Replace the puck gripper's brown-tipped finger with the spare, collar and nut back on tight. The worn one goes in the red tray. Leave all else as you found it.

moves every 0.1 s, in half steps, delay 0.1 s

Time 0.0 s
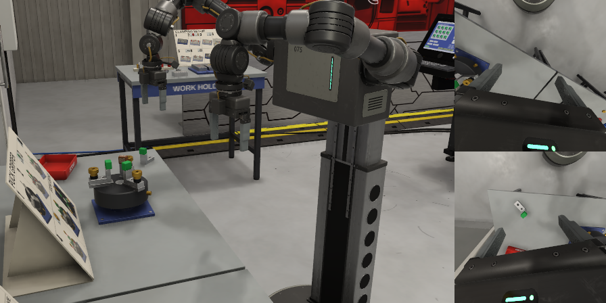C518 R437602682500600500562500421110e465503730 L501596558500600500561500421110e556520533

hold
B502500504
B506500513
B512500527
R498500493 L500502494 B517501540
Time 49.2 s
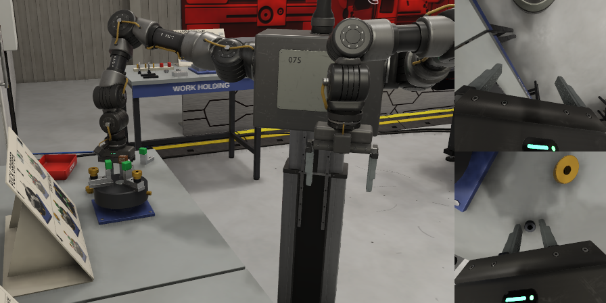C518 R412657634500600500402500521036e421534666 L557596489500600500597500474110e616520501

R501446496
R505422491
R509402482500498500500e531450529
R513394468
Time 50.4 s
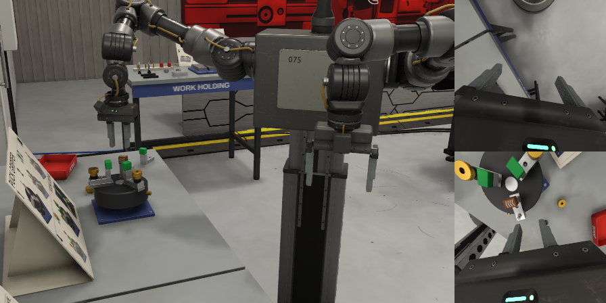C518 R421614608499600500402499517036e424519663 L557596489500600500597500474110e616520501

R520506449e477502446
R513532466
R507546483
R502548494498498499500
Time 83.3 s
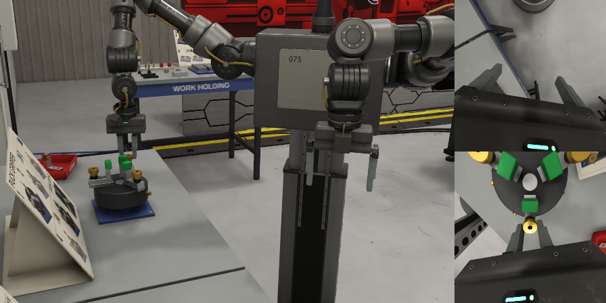C518 R426624608500600500400500494027e426498636 L557596489500600500596500474110e616520501

R497502497500634500500e502496492
R495502497500636500500
R494502498500634500500
R494502498500634500500
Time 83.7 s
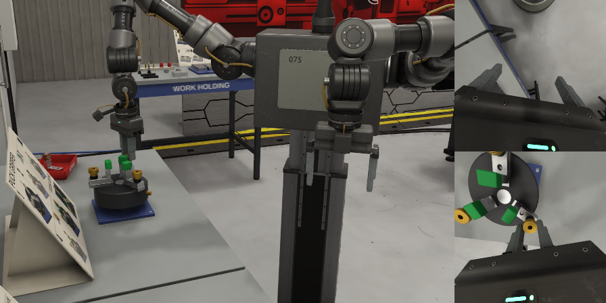C518 R427624607500600500432500574027e426498634 L557596489500600500597500474110e616520501

R494502498499634502500e500498492
R494502498499634502500
R494502500499636502500
R493502502502636501500e500498492
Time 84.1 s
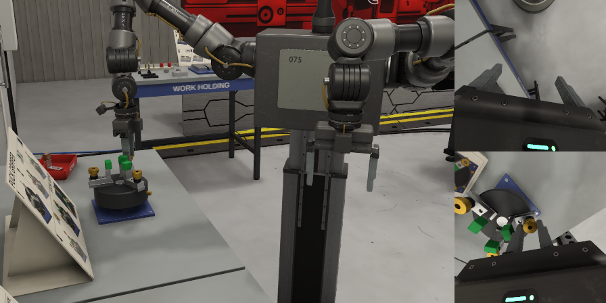C518 R427624607500600500526500597027e426497633 L557596489500600500597500474110e616520501

R493502502502636501500
R494502500502634501500e501498488
R495502503502634501500
R495502503502634501500e501498488
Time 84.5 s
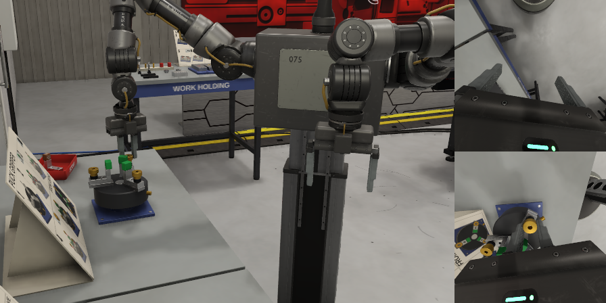C518 R427624607500600500592500540027e427497633 L557596489500600500597500474110e616520501

R495502503502634501500
R497502503502634501500
R497502503500632500500e503498490
R497502503500612500500
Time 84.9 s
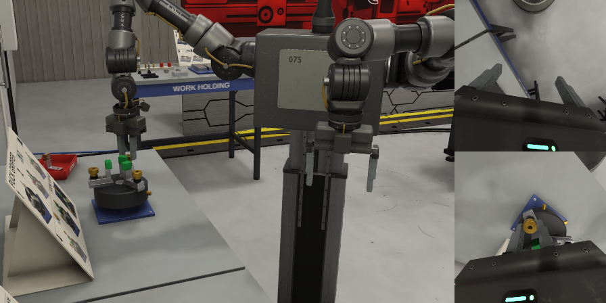C518 R426624607500600500589500454027e427496631 L557596489500600500597500474110e616520501

R499502502500588500500
R499502502500552500500
hold
hold
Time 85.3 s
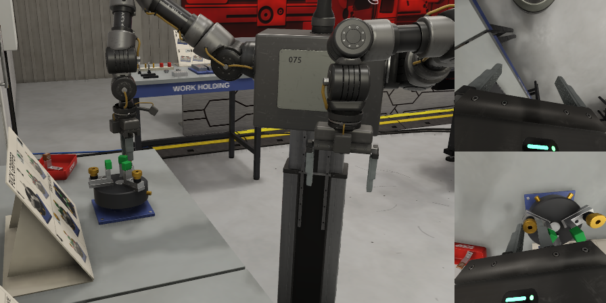C518 R426624607500600500549500413027e427496630 L557596489500600500597500474110e616520501

hold
R499502502500500500510
R499502502500500500506
hold
R500502500
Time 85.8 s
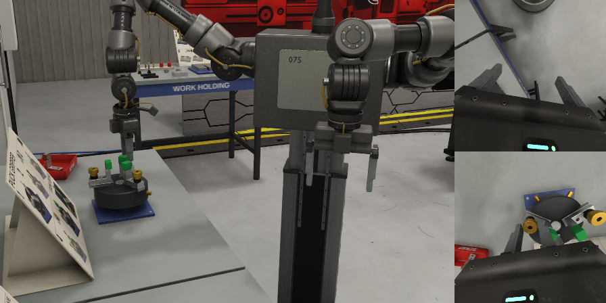C518 R426624607500600500545500411031e427496630 L557596489500600500597500474110e616520501

R502500501500474500500
R504500499500426500500
R504498499500386500500e500500500
R502498501500370500500
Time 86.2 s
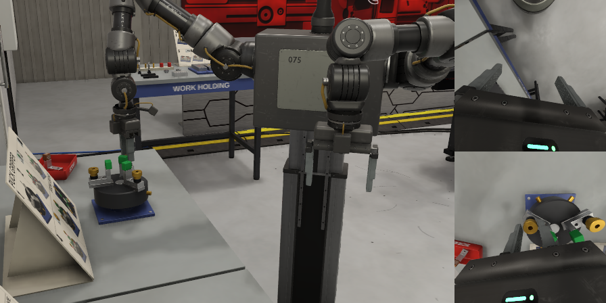C518 R426624607500600500562500421033e427496631 L557596489500600500597500474110e616520501

R500500500502368501500
R500500500500368500500
R500500500500368500500e498502506
R500498500500366500500
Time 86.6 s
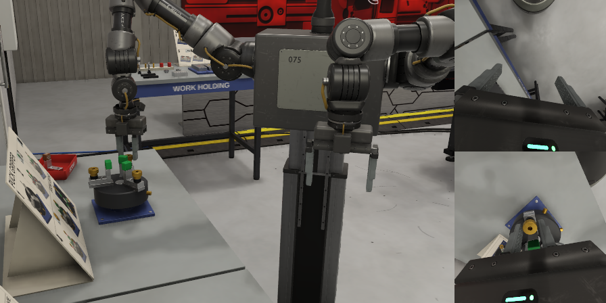C518 R426624607500600500600500497033e427497632 L557596489500600500597500474110e616520501

R502500501500366500500
R500500500500366500500e498502506
R500500500500366500500
R500500500500366500500
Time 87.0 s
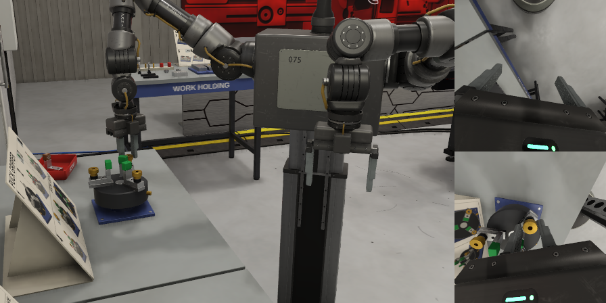C518 R427624607500600500565500576033e426497633 L557596489500600500597500474110e616520501

R500500500500368500500e498502506
R500498500500368500500
R500498500500366500500
R502500499498368499500e500502508
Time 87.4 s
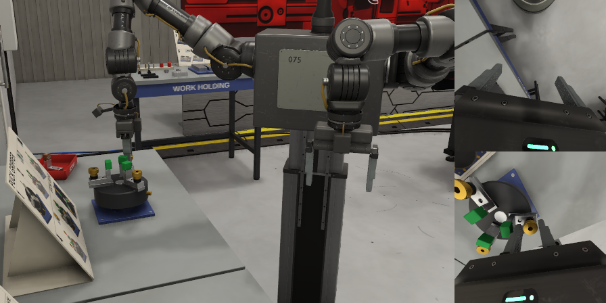C518 R426624607500600500492500600033e426498634 L557596489500600500597500474110e616520501

R502500501498366499500
R499500502500366500500
R500498500500368500500
R500500500500368500500e499502504
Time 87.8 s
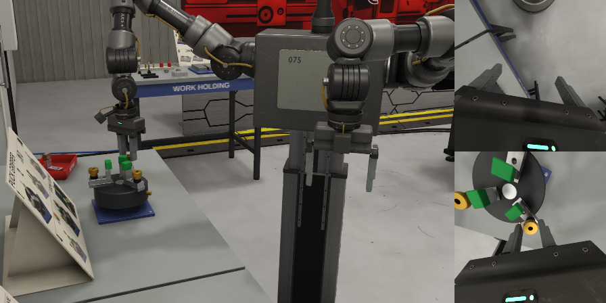C518 R426624607500600500411500546033e426499636 L557596489500600500597500474110e616520501

R500500500500366500500
R500500500500366500500
R500498500500368500500
R500500500500368500500e499502504
